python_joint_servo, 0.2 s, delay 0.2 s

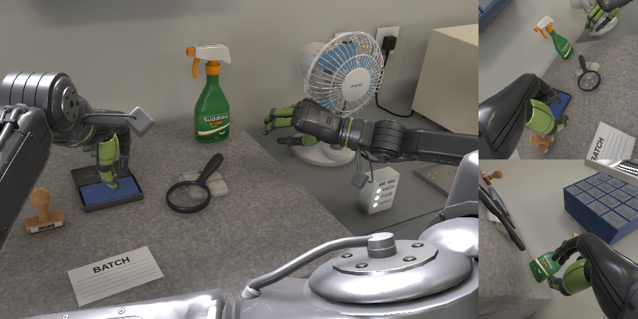R joints 52 36 -66 77 -165 -11 -161, 661 -87 73, 76 36 -54, 19 67 72, 28, tips 15 26 124, 24 68 125, 6 68 125, -10 40 66, -21 39 60. L joints 57 62 -47 102 81 -59 -4, 538 267 142, 14 -11 -98, -80 57 -18, 13, tips 15 -27 124, 15 -66 125, 6 -44 74, -10 -40 66, -22 -39 59. Torso joints 428. Camera -58 380 531, 75 -40 -52, -45 -89 4
right.servo_j([0.907, 0.634, -1.156, 1.336, -2.880, -0.196, -2.807])
right.gripper.move(0.028)
right.move_thumb(0.015, 0.026, 0.124)
right.move_index(0.024, 0.068, 0.125)
right.move_middle(0.006, 0.068, 0.125)
right.move_ring(-0.010, 0.040, 0.066)
right.move_little(-0.021, 0.039, 0.060)
left.servo_j([0.996, 1.086, -0.814, 1.775, 1.415, -1.023, -0.068])
left.gripper.move(0.013)
left.move_thumb(0.015, -0.027, 0.124)
left.move_index(0.015, -0.066, 0.125)
left.move_middle(0.006, -0.044, 0.074)
left.move_ring(-0.010, -0.040, 0.066)
left.move_little(-0.022, -0.039, 0.059)
torso.move(0.428)

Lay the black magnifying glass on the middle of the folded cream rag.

right.servo_j([0.812, 0.596, -1.048, 1.335, -2.881, -0.195, -2.993])
right.gripper.move(0.027)
right.move_thumb(0.015, 0.025, 0.124)
right.move_index(0.024, 0.069, 0.126)
right.move_middle(0.006, 0.069, 0.125)
left.move_index(0.014, -0.066, 0.125)
left.move_middle(0.006, -0.044, 0.075)
left.move_little(-0.021, -0.040, 0.059)
